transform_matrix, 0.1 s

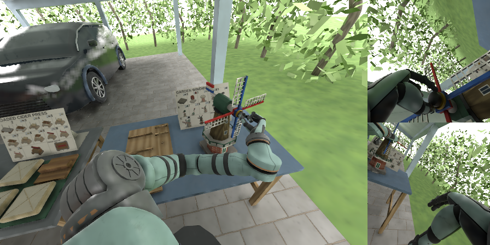R 331 -439 241, 21 35 -91, 87 35 34, 75, tips 13 -4 105, 18 83 105, 4 83 105. L 523 207 355, 33 94 -1, -91 32 -26, 4, tips 0 -27 104, 25 -50 106, 6 -37 58. Base. Head 48 36. Camera 111 63 667, 47 60 -65, 74 -67 -9
right matrix: -0.441 0.872 0.211 0.331 0.866 0.353 0.354 -0.439 0.234 0.339 -0.911 0.241; gripper: 0.075; thumb: 0.013 -0.004 0.105; index: 0.018 0.083 0.105; middle: 0.004 0.083 0.105
left matrix: 0.245 -0.911 0.331 0.523 -0.094 0.318 0.943 0.207 -0.965 -0.262 -0.007 0.355; gripper: 0.004; thumb: 0.000 -0.027 0.104; index: 0.025 -0.050 0.106; middle: 0.006 -0.037 0.058
base: 0.000 0.000 0.000
head: 0.838 0.629

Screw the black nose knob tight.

right matrix: -0.441 0.872 0.211 0.331 0.866 0.353 0.353 -0.439 0.233 0.339 -0.912 0.241; index: 0.018 0.082 0.105
left matrix: 0.245 -0.911 0.331 0.523 -0.093 0.317 0.944 0.208 -0.965 -0.262 -0.007 0.355; gripper: 0.008; thumb: -0.002 -0.023 0.104; index: 0.026 -0.054 0.105
head: 0.836 0.629
